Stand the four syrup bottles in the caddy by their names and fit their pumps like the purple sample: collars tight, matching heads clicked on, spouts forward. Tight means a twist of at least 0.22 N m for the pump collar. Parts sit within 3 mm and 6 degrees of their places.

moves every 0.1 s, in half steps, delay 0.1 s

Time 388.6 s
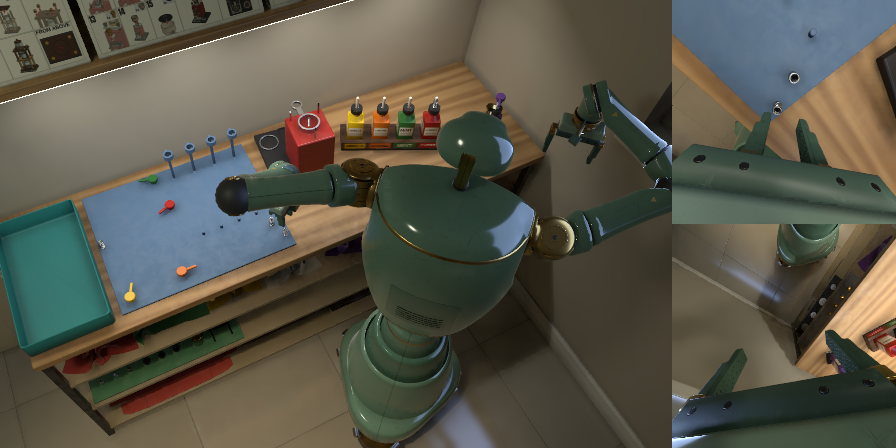C557 R671818524501600500406501533110e710780466 L474894513499600500544500590036e450792464

L499504494
hold
hold
hold
hold
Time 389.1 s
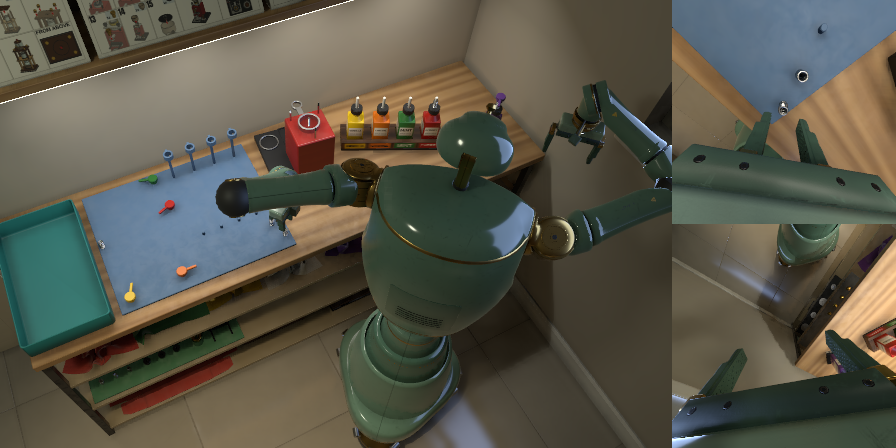C557 R671818524501600500405501533110e710780466 L474894513499600500544500590036e450792464

L498510500
L498524500
L498542500e492530517
L498552500500500500496e491536521
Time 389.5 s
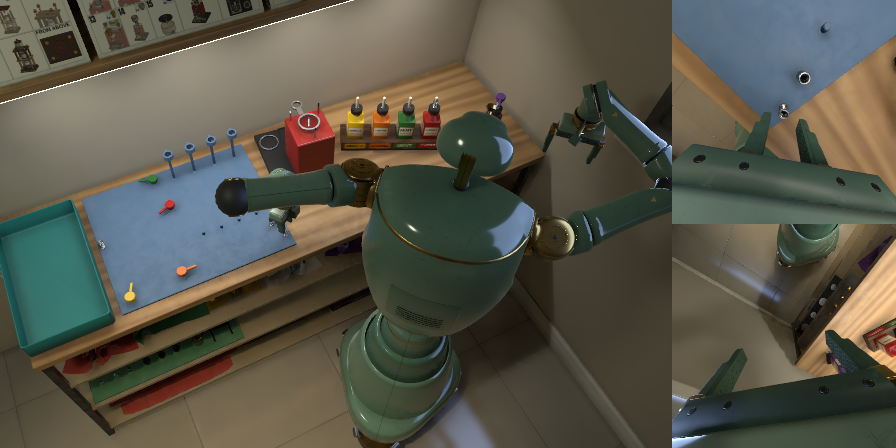C557 R671818524501600500405501533110e710780466 L474900513499600500544500590036e449796466

L498548500e493532523
L500534500e496524518
L500516500
L500504500
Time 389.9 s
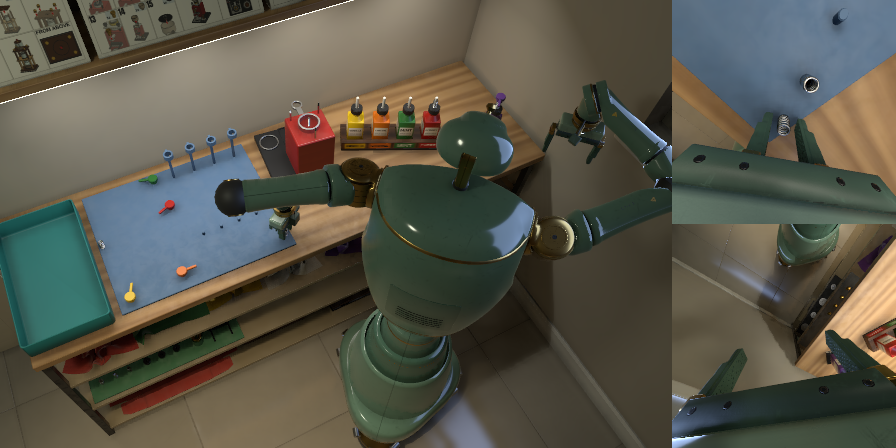C557 R671818524501600500406501533110e710780466 L474908513499600500544501590032e447801470

hold
L500500500500500500490
hold
hold
hold
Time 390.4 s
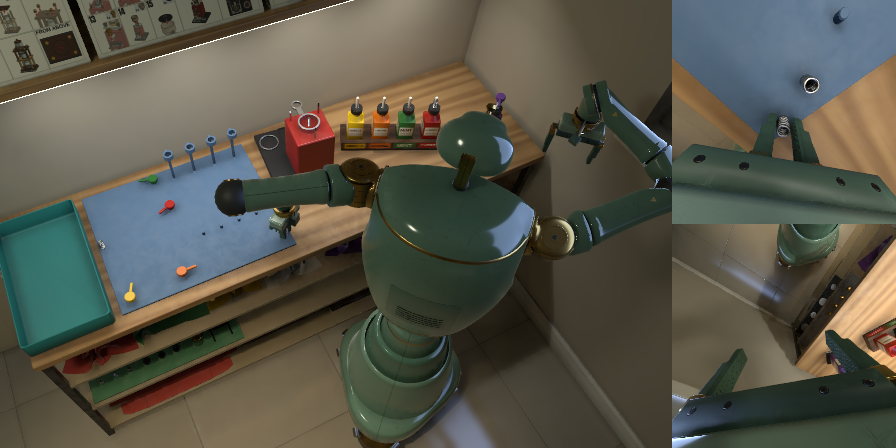C557 R671818524501600500406501533110e710780466 L474908513499600500544501590022e447801470

L500500500500500500478
hold
hold
hold
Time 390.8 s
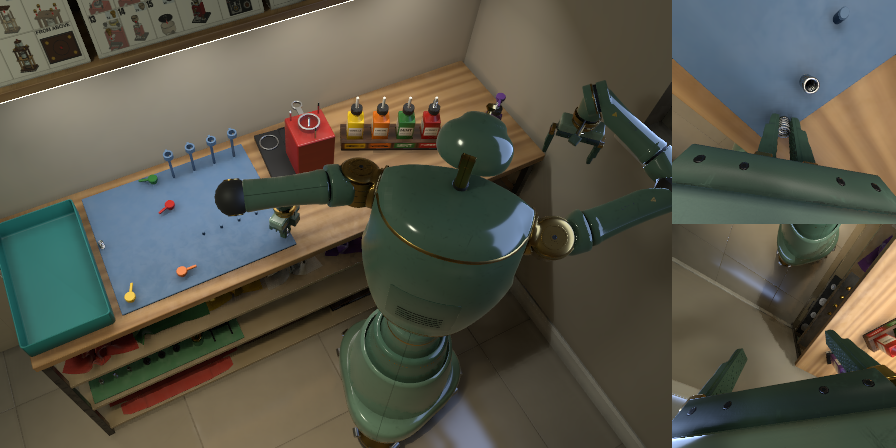C557 R671818524501600500406501533110e710780466 L474908513499600500544501590015e447801471

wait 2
L500478500
L499454506
L492438527e504468491
L487432552e501474504
